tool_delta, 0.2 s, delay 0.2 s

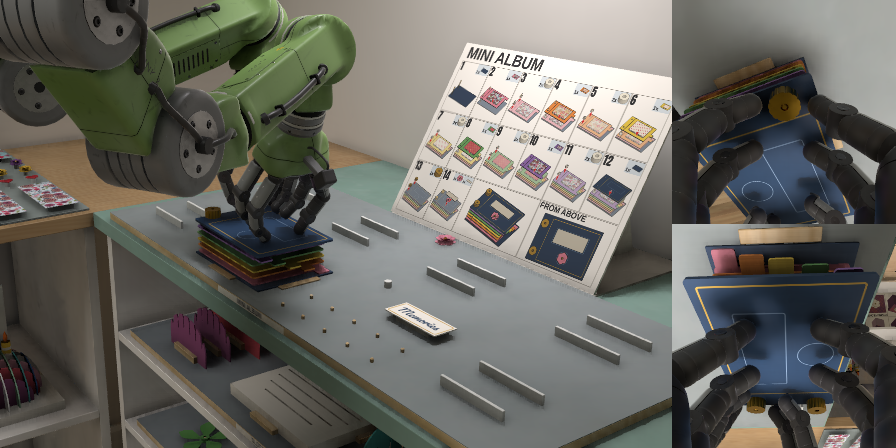R -76 394 1175, -21 93 30, -82 0 -57, 36, tips 19 -26 147, 18 26 146, -18 26 147, -18 -26 147. L -107 396 1269, 1 100 -7, 98 0 21, 30, tips 19 23 147, 18 -23 147, -18 -23 146, -18 22 147. Base. Camera 1277, 0 32 95, 100 -1 0

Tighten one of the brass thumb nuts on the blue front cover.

R501500502500500500502t499500500i500502500m500500500r500500500 L501506500497500456501t500500500i500499500m500500500r500501499 B500500500
